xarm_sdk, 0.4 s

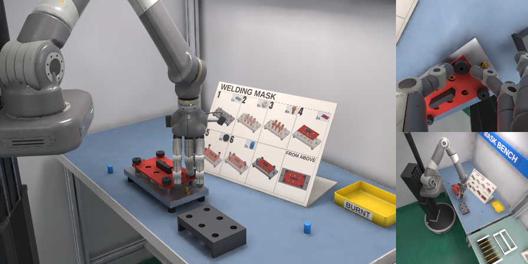R 422 139 101, 0 0 -100, -11 -99 0, 27, tips 0 -27 175, 30 96 176, 0 24 177, -30 94 176. Base. Camera 397 -1122 685, 4 93 -36, 100 -5 -3
arm.set_servo_cartesian([421.9, 138.6, 100.7, -180.0, -0.1, -6.2])
arm.set_gripper_position(153)
arm.move_thumb(0.0, -26.7, 175.0)
arm.move_index(30.3, 96.2, 176.1)
arm.move_middle(0.0, 24.0, 176.7)
arm.move_ring(-30.3, 94.3, 175.8)
base.move(0.0, 0.0, 0.0)

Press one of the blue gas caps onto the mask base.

arm.set_servo_cartesian([422.0, 138.7, 107.2, -180.0, 0.0, -6.2])
arm.set_gripper_position(196)
arm.move_thumb(0.0, -30.1, 176.0)
arm.move_index(30.3, 122.7, 158.8)
arm.move_middle(0.0, 27.6, 177.5)
arm.move_ring(-30.3, 120.7, 160.3)
base.move(0.2, 0.0, 0.0)
